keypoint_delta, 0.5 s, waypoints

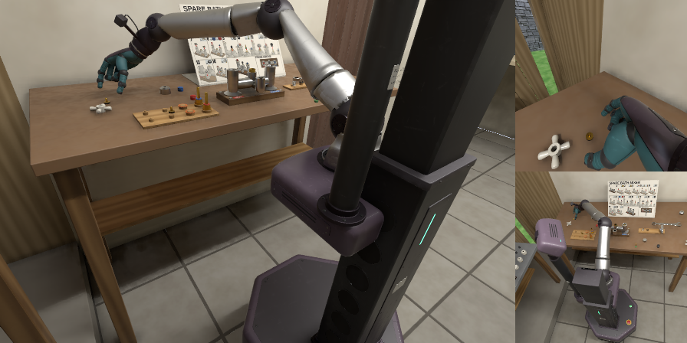R -444 265 875, -26 85 -46, -87 0 49, 51, tips 15 1 124, 15 90 124, 6 43 74, -10 40 66, -22 39 60. Base. Camera 1151, 3 53 85, 100 -5 0

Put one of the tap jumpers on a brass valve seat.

R466476438526535611583536579t502523482i502476484m500500500r500500500l500500500 B500500500
